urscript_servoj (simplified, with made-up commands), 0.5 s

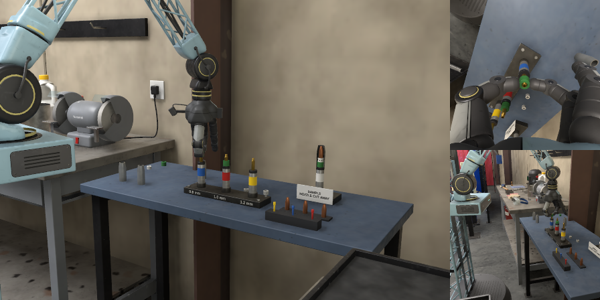R joints -6 30 -14 117 16 34 -59, 631 -49 125, 0 3 -100, 77 64 2, 14, tips 0 -21 157, 30 95 176, 0 17 159, -30 108 170. Torso joints 559. Camera -339 -1161 449, 68 70 -20, 72 -69 0
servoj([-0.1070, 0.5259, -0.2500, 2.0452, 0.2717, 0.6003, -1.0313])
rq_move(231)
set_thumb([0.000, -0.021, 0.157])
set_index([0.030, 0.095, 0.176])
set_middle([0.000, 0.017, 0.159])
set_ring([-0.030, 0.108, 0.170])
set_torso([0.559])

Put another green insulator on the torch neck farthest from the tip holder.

servoj([-0.0978, 0.5482, -0.2388, 2.0472, 0.2797, 0.5750, -1.0390])
rq_move(255)
set_thumb([0.000, -0.020, 0.156])
set_middle([0.000, 0.014, 0.158])
